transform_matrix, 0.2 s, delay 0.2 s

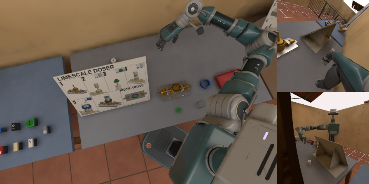R 380 -431 148, -1 0 -100, 56 83 -1, 56, tips 15 12 124, 24 82 125, 6 82 125, -10 40 66, -21 39 60. Base. Camera 265 39 832, 15 -22 -96, -85 -53 -1
matrix: -0.831 0.556 -0.010 0.380 0.557 0.831 -0.001 -0.431 0.008 -0.006 -1.000 0.148; gripper: 0.056; thumb: 0.015 0.012 0.124; index: 0.024 0.082 0.125; middle: 0.006 0.082 0.125; ring: -0.010 0.040 0.066; little: -0.021 0.039 0.060
base: 0.000 0.000 0.000

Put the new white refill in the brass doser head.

matrix: -0.834 0.552 -0.002 0.446 0.552 0.834 -0.001 -0.396 0.001 -0.002 -1.000 0.134; gripper: 0.057; thumb: 0.015 0.011 0.124; index: 0.024 0.083 0.125; ring: -0.010 0.041 0.066; little: -0.021 0.039 0.059
